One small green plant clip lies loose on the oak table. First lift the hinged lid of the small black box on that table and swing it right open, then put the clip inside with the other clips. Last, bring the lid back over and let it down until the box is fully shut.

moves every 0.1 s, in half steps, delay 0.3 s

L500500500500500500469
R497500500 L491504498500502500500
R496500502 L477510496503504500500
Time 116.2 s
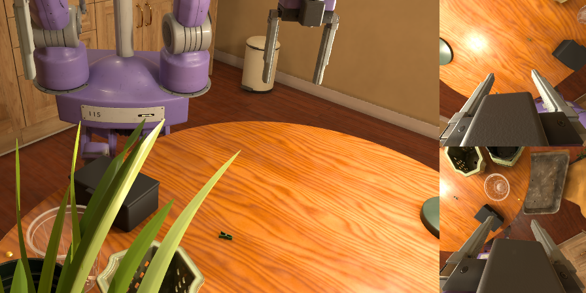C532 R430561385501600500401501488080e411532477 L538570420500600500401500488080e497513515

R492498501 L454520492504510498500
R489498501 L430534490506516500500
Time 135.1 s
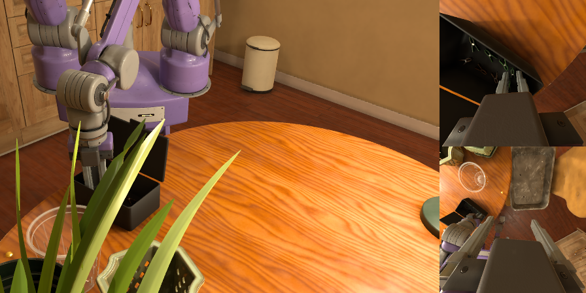C532 R402561389501600500401501488080e401522488 L449646427503600505401503484016e476523498

L501418496497502500500
L503410497494504500500
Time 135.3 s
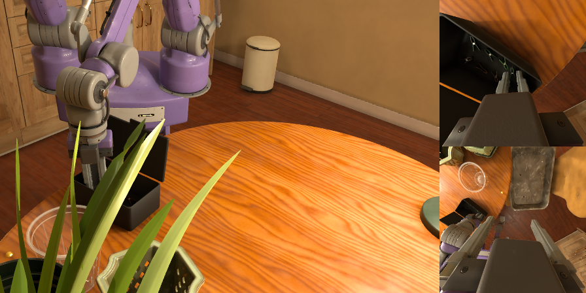C532 R402561389501600500401501488080e401522488 L449644427503600505401503484016e476522499

L509414502490510502500
L517428511483518504500
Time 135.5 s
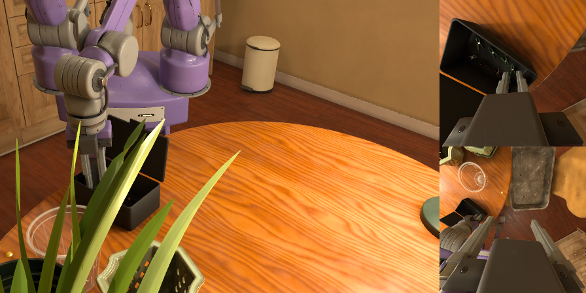C532 R402561389501600500401501488080e401522488 L449637427503600505401503484016e477519503

L523442517476522506533
L527452520474522506500
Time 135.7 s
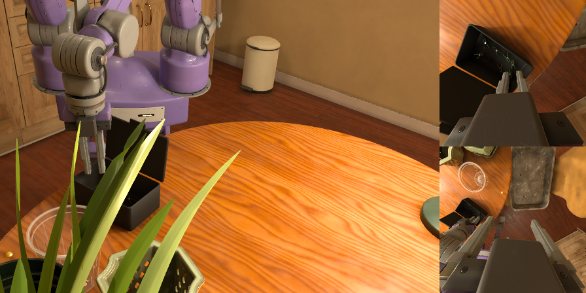C532 R402561389501600500401501488080e401522488 L449627426503600503401503486016e479516508

L529460519474524506500
L525464516475524505500
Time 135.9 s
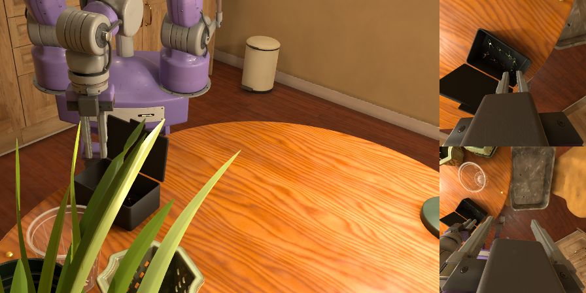C532 R402561389501600500401501488080e401522488 L451618427501600497400501492016e482512516

L525464516475524505500
L525466516476524506500
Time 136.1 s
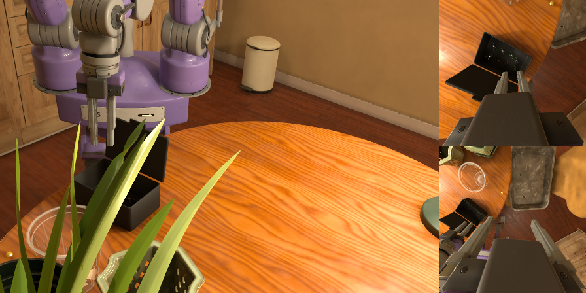C532 R402561389501600500401501488080e401522488 L454613430498599487400498500027e486509526

L527468518476522506500
L527472515475524505500
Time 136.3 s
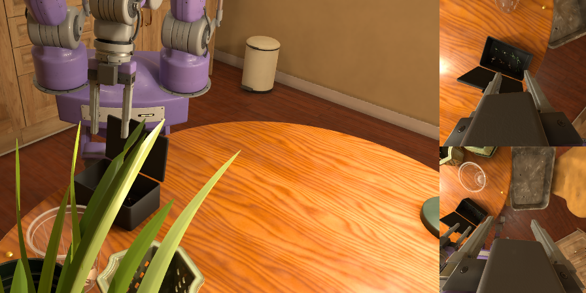C532 R402561389501600500401501488080e401522488 L457609431494597478401496510049e489507535

L528480516475524505500
L527488518475524508500
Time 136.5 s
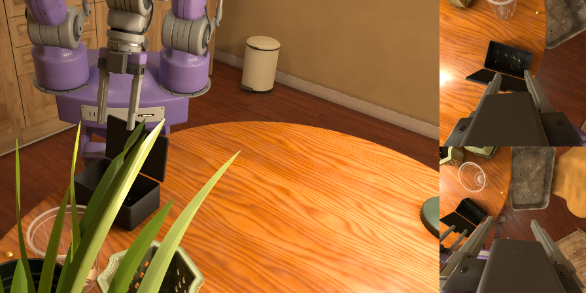C532 R402561389501600500401501488080e401522488 L460605433489595470402495520049e491507544

L526494519476524506500
L524498521476522506500
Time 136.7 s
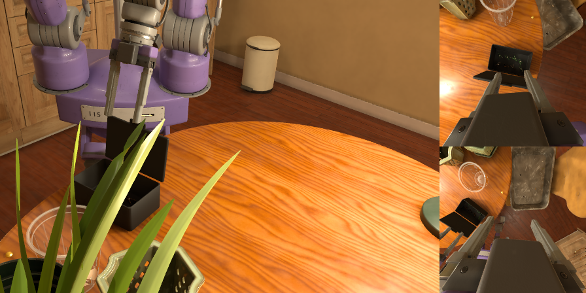C532 R402561389501600500401501488080e401522488 L463602435484591462404495529049e492507552

L520502517481518504500
L514504512486512501500
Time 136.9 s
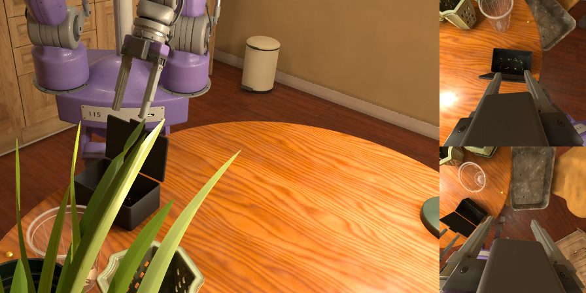C532 R402561389501600500401501488080e401522488 L466600437478587456408496538049e491508559

L506502505492508501500
hold
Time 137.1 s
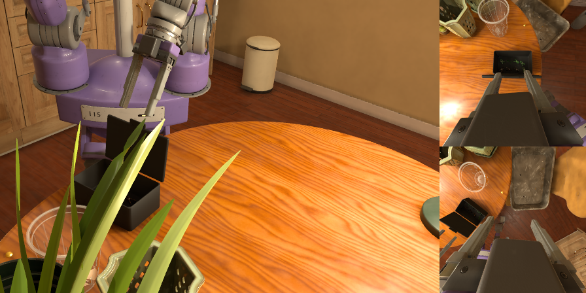C532 R402561389501600500401501488080e401522488 L468600439472582450411497546049e489508565

hold
hold
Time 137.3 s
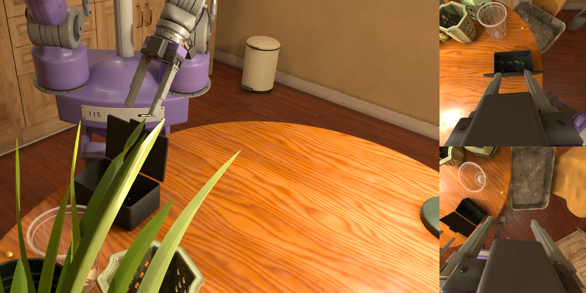C532 R402561389501600500401501488080e401522488 L470600441468579447414499551049e488509567

L498506496
L494514492
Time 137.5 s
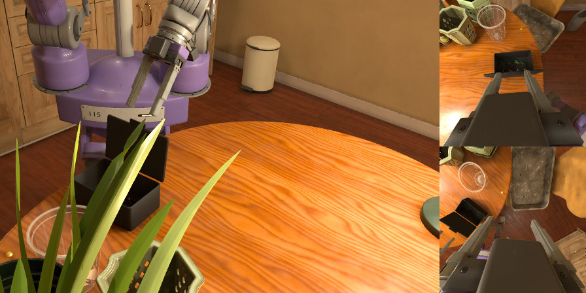C532 R402561389501600500401501488080e401522488 L470600441467578446415500552049e487509568

L490518487
L489520485
